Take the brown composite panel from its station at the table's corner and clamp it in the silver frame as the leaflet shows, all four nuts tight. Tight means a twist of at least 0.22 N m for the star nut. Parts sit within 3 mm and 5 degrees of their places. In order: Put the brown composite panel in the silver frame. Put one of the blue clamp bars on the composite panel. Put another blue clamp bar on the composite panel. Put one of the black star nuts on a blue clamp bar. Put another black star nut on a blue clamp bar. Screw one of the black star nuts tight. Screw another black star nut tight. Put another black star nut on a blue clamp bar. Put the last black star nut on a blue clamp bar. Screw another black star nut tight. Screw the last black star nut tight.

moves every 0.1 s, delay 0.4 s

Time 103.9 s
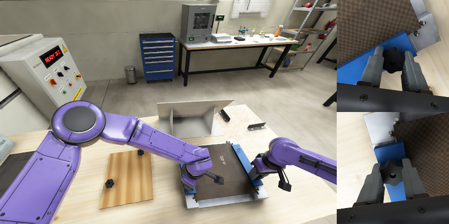C542 R603655308501600500400501504030e637569237 L528654299499600499436499423031e456556299

R500499499500567500500 L499500501500568499500
R500499499500567500500 L499500501500568499500
R500499499500565500500e499495500 L499500501500565500500e500499500
R500499499500552500500 L499500501500552500500
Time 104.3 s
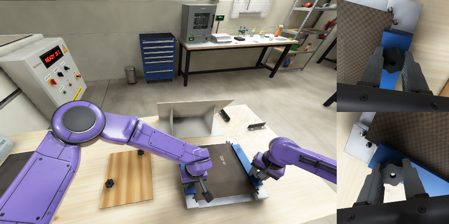C542 R603655308501600500434501575030e637569237 L527654300499600500400499493031e455556299

R500500499500536500516 L499500501500536500516
R500500499500520500500 L500500500500520500500
R500500499501506500500 L500500500500506500500
R499499500501483500500 L500500500500482500500
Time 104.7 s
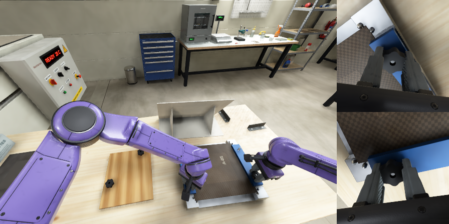C542 R604655309500600499506501600030e637568238 L527654300499600501425499566031e455556299

R499499500500460500500 L500500500500460499500
R499500500500444500500 L500500500500444499500e501498499
R500501500500437500500 L500500500500438499500
R500500500500436500500 L500500500500436500500
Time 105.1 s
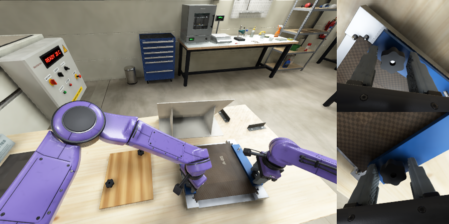C542 R604655309500600500528500596046e637567238 L527654300500600501441499581047e456556299

R500500499500436500500e500501499 L500500500500436500500
R500499500500437500500 L500500500500437500500
R500500500500437500500 L500500500500437500500
R500499500500437499500 L500499500500437499500
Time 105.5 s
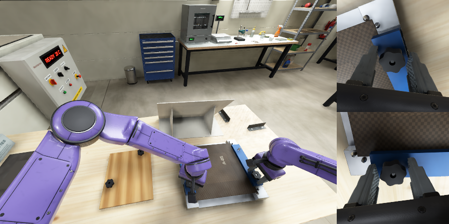C542 R604655309500600500465500594046e637568237 L527654300500600501404499530047e456556299

R500500500500436499500e500500500 L500499500500436499500e500499500
R500500500500436500500 L500499500500436499500
R500500499500436500500 L500500500500436500500
R500500500500437500500 L500500500500437500500e502498499
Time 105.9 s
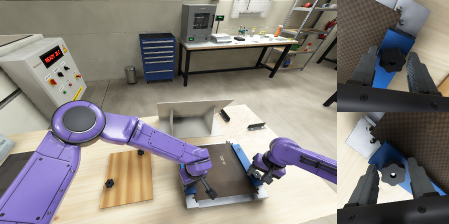C542 R603655308500600500410500544046e637569237 L527654300499600500410499456047e456556299

R500499500500437500500 L500500500500437500500
R500499501500437500500 L500500500500437500500
R500499500500436500500 L500499499500436500500
R500500500501436500500e500499500 L499500499500436500500e500498499
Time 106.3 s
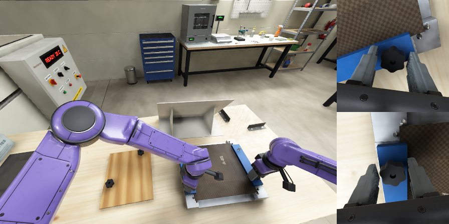C542 R604655308500600501405500470046e637569237 L528654300499600500466499406047e456556299

R500500500501436500500 L499500500500436500500
R500500500501437499500 L499500500500437500500
R500499500500437499500 L500500500500437500500e502498499
R500500500500437499500 L500500500500437500500
